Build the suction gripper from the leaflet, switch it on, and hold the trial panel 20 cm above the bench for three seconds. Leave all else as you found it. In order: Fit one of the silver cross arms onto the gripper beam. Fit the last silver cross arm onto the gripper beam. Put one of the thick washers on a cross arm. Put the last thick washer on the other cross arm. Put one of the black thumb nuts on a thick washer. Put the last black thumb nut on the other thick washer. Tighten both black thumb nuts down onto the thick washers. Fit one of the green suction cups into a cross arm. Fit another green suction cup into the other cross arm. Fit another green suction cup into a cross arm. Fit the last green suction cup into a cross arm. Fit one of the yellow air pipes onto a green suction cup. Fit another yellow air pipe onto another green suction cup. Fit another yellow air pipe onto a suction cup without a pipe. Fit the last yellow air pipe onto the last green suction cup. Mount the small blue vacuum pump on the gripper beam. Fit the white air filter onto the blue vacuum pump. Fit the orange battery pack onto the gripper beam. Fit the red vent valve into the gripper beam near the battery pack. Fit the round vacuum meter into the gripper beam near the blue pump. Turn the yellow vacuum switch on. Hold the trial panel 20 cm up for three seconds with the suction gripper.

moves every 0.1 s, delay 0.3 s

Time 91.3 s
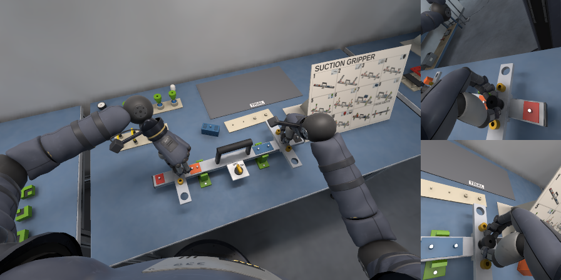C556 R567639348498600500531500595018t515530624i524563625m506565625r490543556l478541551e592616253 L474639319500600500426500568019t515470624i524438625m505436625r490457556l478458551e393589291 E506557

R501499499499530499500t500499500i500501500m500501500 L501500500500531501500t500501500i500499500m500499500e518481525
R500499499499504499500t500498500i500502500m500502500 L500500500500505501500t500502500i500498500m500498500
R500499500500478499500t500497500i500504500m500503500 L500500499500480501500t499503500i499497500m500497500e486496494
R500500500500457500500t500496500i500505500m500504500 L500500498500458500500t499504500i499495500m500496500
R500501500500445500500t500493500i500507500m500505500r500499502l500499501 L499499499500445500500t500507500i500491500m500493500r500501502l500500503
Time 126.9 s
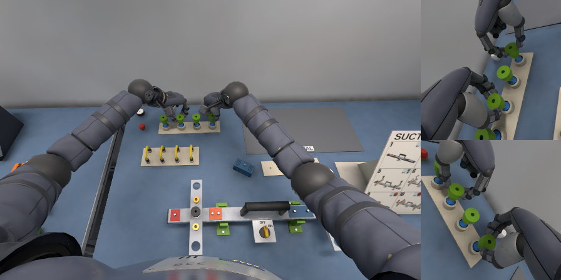C556 R504647379500600500449500586023t516528624i524566624m506567625r490541557l479541552e559602291 L471647378500600500431500428024t515473624i524434626m506435625r491459557l479460552e409598296 E506557

R502477500 L500477498
R507471499 L500472494500501500500
R515468494500499500500 L503468484500504500500
R526466484500498500500 L508466468500509500500
R535468473500497500500t501511497i499495499m500493498e543503489 L513468455499514500500t501487497m500506498r500499500
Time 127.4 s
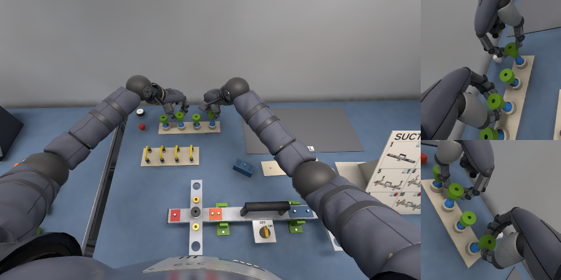C557 R504642379500600500449500586024t515528624i523566625m506567625r490543556l478542551e560601291 L471642378500600501431500428024t515473624i524434626m506435625r490458556l478458551e408597296 E506557

R541473464500495500500t501513496i499495498m500492497e551503483 L515474449499518500500t502485496i499511497
R543478458499493500500t501515496i499494498m500491497e550504477 L517479446499520500500t502483495m500507497
R542481455499492501500t501516496i499493498e547503473 L516483444499520500500t502482495i498511497
R542483454499492500500 L515486443499520500500
R542487452499492500500 L515489441499521500500
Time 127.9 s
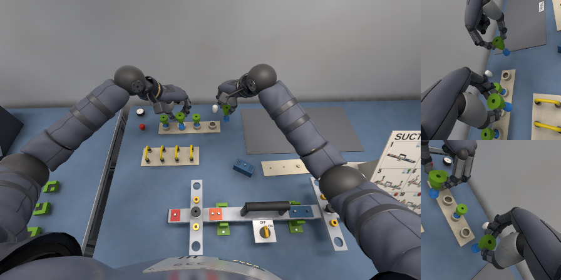C556 R518625369500600501445499584023t515528624i523566625m506567625r490543556l478542551e577601287 L475626360500600501418500442023t515473624i524434626m506435625r490458556l478458551e399593293 E506557

R542490451498492500500 L516492439499521500500
R541493451498492500500 L515495439499520500500
R540495452499492500500 L515502442499518500500
R539496451499492500500 L513512448499514500500
R539497450499492500500 L511520460499509500500t502485496i499510497m499506498
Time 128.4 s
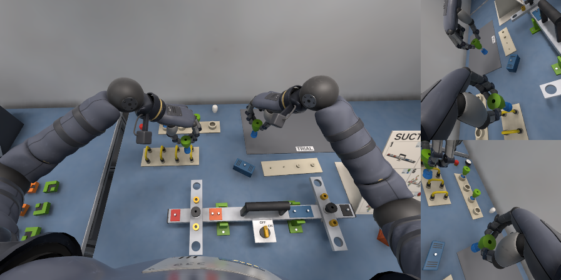C556 R540617344500600501434499575023t515529624i523565625m506567625r490543556l478542551e602602269 L483618330500600501403500476023t515473624i524434626m507436625r490457556l478458551e393591288 E506557

R540498448499492500500e534477438 L506522478t501488497i499509498m499504499
R538500448499493500500e528473435 L503517493
R534501453499493500500e523469439 L501509499
R531502457499493500500e506486443
R530504455499493500500e484510441
